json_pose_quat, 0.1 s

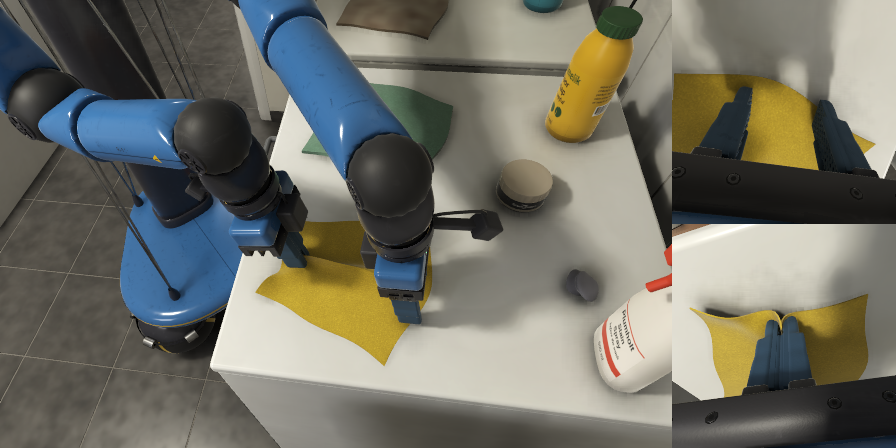R 595 25 18, 20 17 -97, -65 76 0, 3. L 733 113 16, 13 12 -98, 65 -76 0, 55. Camera 902 -106 554, -48 31 -82, 60 80 -5
{"right": {"position": [0.595, 0.025, 0.018], "rotation": [0.123, -0.346, 0.929, 0.047], "gripper": 0.003}, "left": {"position": [0.733, 0.113, 0.016], "rotation": [0.032, -0.933, -0.348, -0.083], "gripper": 0.055}}

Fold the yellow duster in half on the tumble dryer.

{"right": {"position": [0.595, 0.026, 0.018], "gripper": 0.001}, "left": {"position": [0.729, 0.118, 0.014], "rotation": [0.037, -0.933, -0.348, -0.082], "gripper": 0.046}}
